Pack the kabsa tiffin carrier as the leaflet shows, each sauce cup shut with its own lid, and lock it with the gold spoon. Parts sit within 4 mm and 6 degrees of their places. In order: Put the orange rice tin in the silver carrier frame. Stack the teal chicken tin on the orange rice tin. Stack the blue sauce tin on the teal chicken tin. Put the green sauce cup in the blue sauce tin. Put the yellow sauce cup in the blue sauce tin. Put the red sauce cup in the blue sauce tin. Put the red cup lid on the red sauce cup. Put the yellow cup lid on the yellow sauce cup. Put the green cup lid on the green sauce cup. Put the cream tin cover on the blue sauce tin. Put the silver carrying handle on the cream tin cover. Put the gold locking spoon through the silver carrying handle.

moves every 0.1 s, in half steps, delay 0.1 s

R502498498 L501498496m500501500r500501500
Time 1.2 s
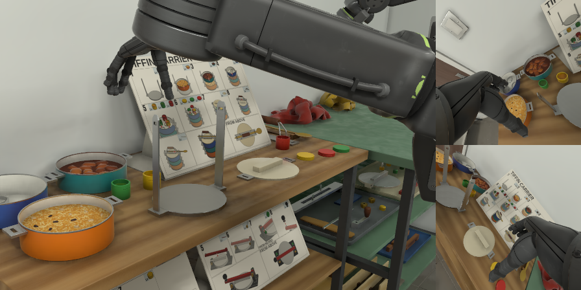C517 R560540533500600500408500538080t513490603i518589604m503589605r489590602l476588586e654478511 L470539456500600500593500462080t513510603i518411604m503410605r489410602l476412586e495501371

L499502494500502500500t500494501i500506501m500506500r500506500l500504502
L496506485500504500500t500489501i500511501m500512500r500512500l500509504e500498486
R501498496 L488518472500510500500t500488501i500513501m500512500r500512500e502492468
L478530455500516500500t500488500i500511500m500512500r500512500l500505502e505488448
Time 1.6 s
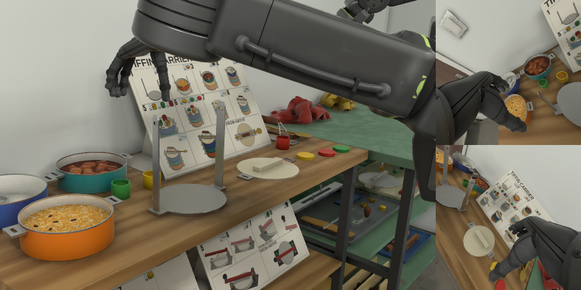C517 R560540533500600500408500538080t513490603i518589604m503589605r489590602l476588586e654478511 L470540456500600500592500461075t513505604i518417605m503416605r490416602l476416588e495501370

L470544439500522500500t500489500i500511500m500512500r500512500l501507502e506500432
L462552426502526500500t500488500i500511500m500512500r500512500l501511502
L459560419502530500500t500488500i500511500m500512500r500512500l500515502
L455564415500532500500t500489500i500507500m500505500r500505500l500513501
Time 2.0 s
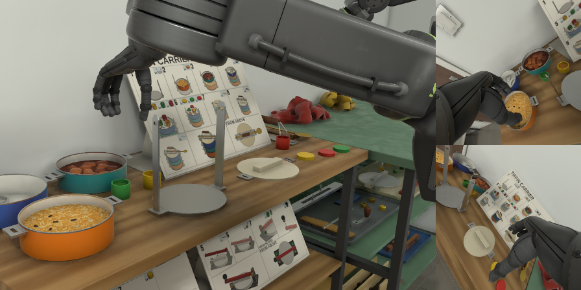C517 R560540533500600500408500538080t513490603i518589604m503589605r489590602l476588586e654478511 L464547446500600500586500449043t513489605i518434606m503434605r490433602l477429591e495501360

L455570417500532500500t500497500i500506500m500505500r500505500l500505500
L455574421500530500500t500497500m500504500r500503500l500503500
L461582434500526500500t500497499i500504499m500502499r500503500
L471588449500518500500t501484496i500509498m500504499
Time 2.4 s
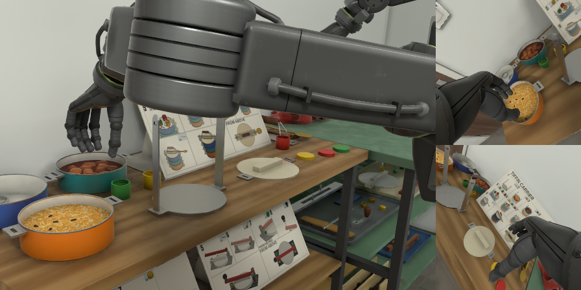C517 R560539533500600500408500538080t513490603i518589604m503589605r489590602l476588586e654478511 L456560432500600500575500434029t513482605i518441606m503440605r490440602l477438592e497510346

L484592468500512500500t500497500i500502500m500501500
L495590481t501491498i500505499m500504500
L501576492t499507502i500495501m500499501
L503554494
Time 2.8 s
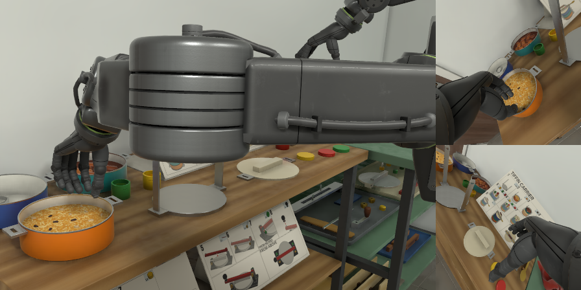C517 R560539533500600500408500538080t513490603i518589604m503589605r489590602l476588586e654478511 L453573427500600500570500429017t513474603i518445605m503443605r490441602l477439592e497518341

L503532496
Lm500499500
hold
hold
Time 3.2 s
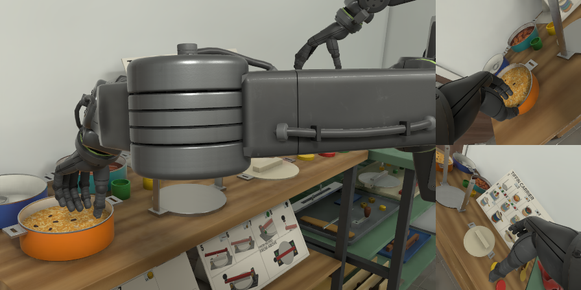C517 R560539533500600500408500538080t513490603i518589604m503589605r489590602l476588586e654478511 L453581427500600500570500429025t512479605i518441605m503441605r490441602l477439592e497521341

hold
hold
hold
L502496498
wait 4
Lt500502500i500498500
Lt500509501i501490502m500494501r500505498l501502499
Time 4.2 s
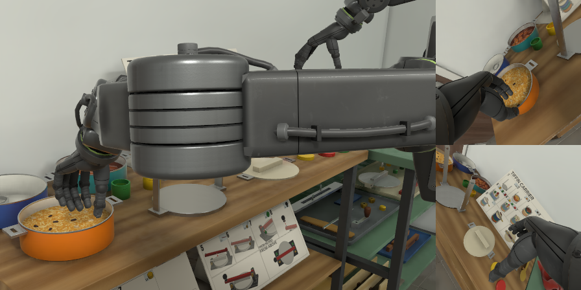C517 R560539533500600500408500538080t513490603i518589604m503589605r489590602l476588586e654478511 L453580427500600500570500429026t512480605i518441605m503441605r490441602l477439592e497521341

Lt500519501i501480501m501484501r501517487l503514495
Lt501526499i502474499m501475501r502525470l506527480
Lt501523498m502476499r502519462l505526466
Li501489497m501484498r501509470l503513466
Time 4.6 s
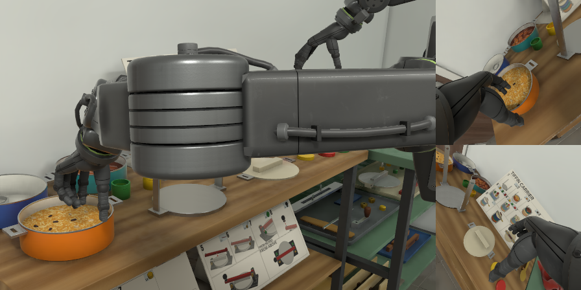C517 R560539533500600500408500538080t513490603i518589604m503589605r489590602l476588586e654478511 L453580427500600500570500429060t512497606i519422607m504426607r490458588l480454586e497521341

Lr500501483
Ll500499493
Lr500499497l500500498
Ll500500498
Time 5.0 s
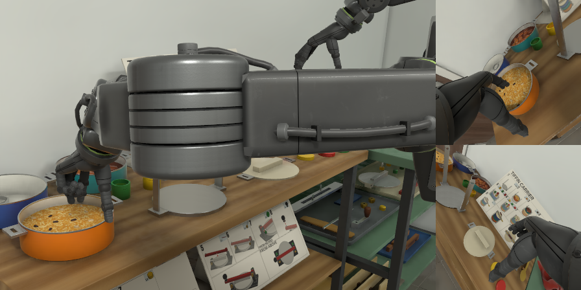C517 R560539533500600500408500538080t513490603i518589604m503589605r489590602l476588586e654478511 L453580427500600500570500429080t513510603i520414605m505411605r491467557l482467552e497521341

L502500498t499491501i500502500m500505500r500500499
L502500498504500503500t499485501i500508500m500510500r500500499
L503500496507500507500t500484501i500509499m500513500
L503502494512500512500t500487500m500513500
L505502493516500516500t500486500i501507499m500512500e512510473
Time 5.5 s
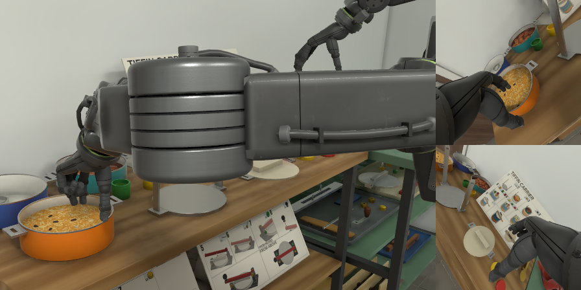C517 R560540533500600500408500538080t513490603i518589604m503589605r489590602l476588586e654478511 L453580427499600501570502429064t512497604i519423606m505420605r492466556l482467550e497522341

L505504493521500521500t500486500i501511500m500512500
L505504493525500524500t500492500i500513500m500512500
L507506493527500526500i500512500m500511500
L507506493525500526500t500498500i500505500m500505500
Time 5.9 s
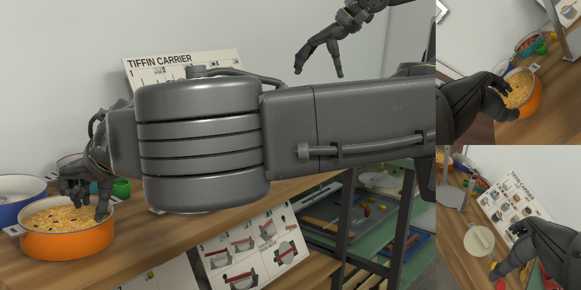C517 R560539533500600500408500538080t513490603i518589604m503589605r489590602l476588586e654478511 L453581426486598514569520431033t513482604i520436605m505437605r492466556l482467550e500524335

L507506491523500523500t500498500i500504500m500504500
L507504493521500521500t500497500i500503500
L505504495516500516500t500495499i499504499m500504499l500500499
L504502499511500510500t500501500i500500501m501500500l500500499
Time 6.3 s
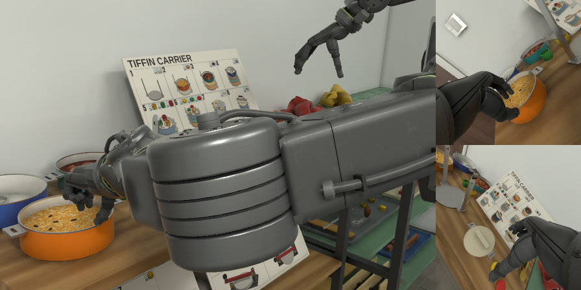C517 R560539533500600500408500538080t513490603i518589604m503589605r489590602l476588586e654478511 L454582425473593527565538434025t513480604i520442605m505442605r492466556l482467550e504531329

L502500500505500505500t500496500i500502500m500502500
Lt501487497i499506499m500506499r500500498l500500499
Lt500500501i500500499m500499500r501500500l500500501
Li500498500r500500501
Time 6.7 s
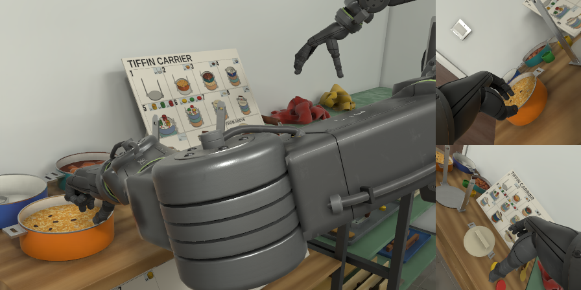C517 R560539533500600500408500538080t513490603i518589604m503589605r489590602l476588586e654478511 L454582426470591530564542436013t513472603i519446605m505446604r492466555l482467549e505534328

Lt500508501m500496501r500500501
hold
hold
L502502498
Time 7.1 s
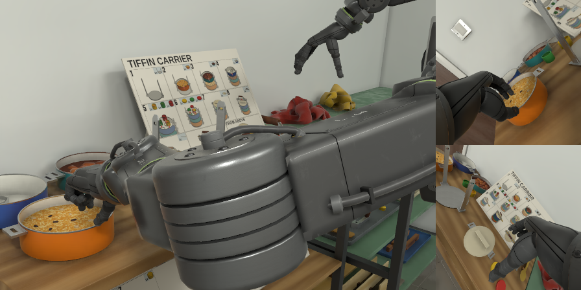C517 R560539533500600500408500538080t513490603i518589604m503589605r489590602l476588586e654478511 L454582425470591530564542436024t513479604i520443605m505442605r492466556l482467550e505534328

L502506498
L500514498
L500520500
L500524500
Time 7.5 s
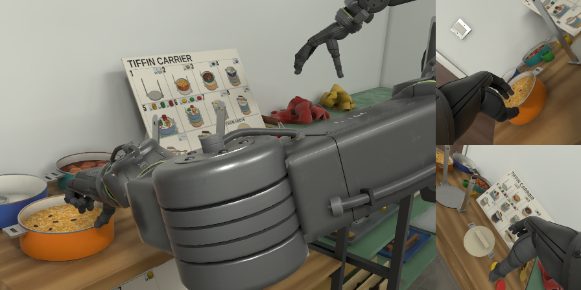C517 R560539533500600500408500538080t513490603i518589604m503589605r489590602l476588586e654478511 L454584425470591530564542436024t513479604i520443605m505442605r492466556l482467550e505535328

L500526500
L500526502
L500528502
L500522502
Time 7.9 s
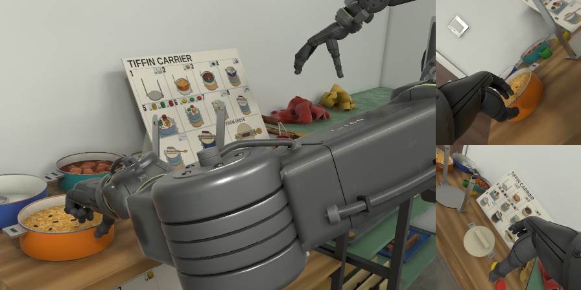C517 R560539533500600500408500538080t513490603i518589604m503589605r489590602l476588586e654478511 L454588426470591530564542436024t513479604i520443605m505442605r492466556l482467550e505537329

L500516500
L500508500
hold
hold
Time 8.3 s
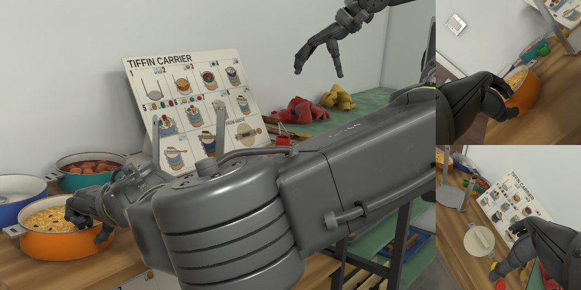C517 R560539533500600500408500538080t513490603i518589604m503589605r489590602l476588586e654478511 L453591426470591530564542436024t513479604i520443605m505442605r492466556l482467550e505540330

hold
Lt500498500i500502500m500503500
Lt500496500i500504500m500505500
Lm500505500
Lt500496500i500504500m500505500
Li500504500m500505500
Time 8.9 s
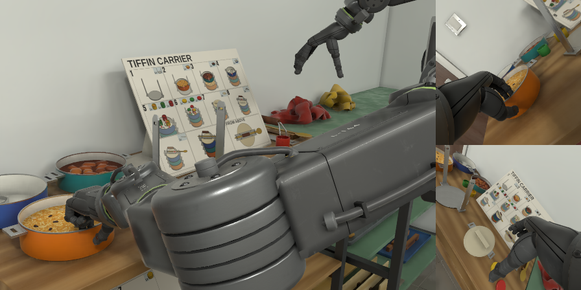C517 R560539533500600500408500538080t513490603i518589604m503589605r489590602l476588586e654478511 L453591426470591530564542436017t513476604i520446605m505446605r492466556l482467550e505540330

Lt500497500i500504500m500505500
Lt499497500i500504500m500505500
Lt499497500i500504500m500505500
Lt500497500i500504500m500505500
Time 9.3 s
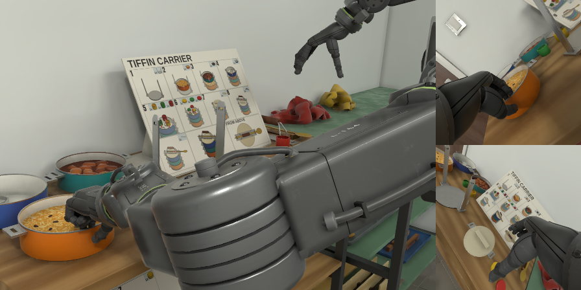C517 R560539533500600500408500538080t513490603i518589604m503589605r489590602l476588586e654478511 L453591426470591530564542436010t513473604i520450605m505452605r492466556l482467550e505540330

Lt500496500i500504500m500505499
Li500505500m500500499
Lt500496500m500500499
Lt501493497i499504498m499506497l501500499
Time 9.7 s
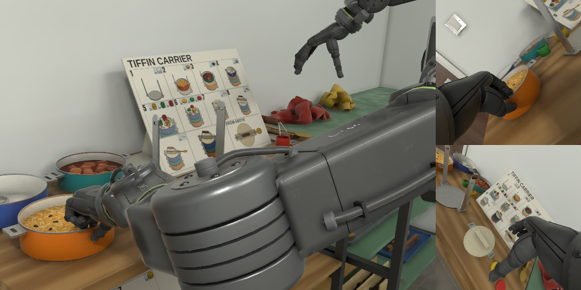C517 R560540533500600500408500538080t513490603i518589604m503589605r489590602l476588586e654478511 L453591426470591530564542436002t513470604i520454606m505455606r492466556l482467550e505540330

Lt503477489i497512494m499515493r500500498l501500498
Lt506464477i495520489m498521487
Lt506462474i495521488m498522485r500500497l501500498
Ll501500498
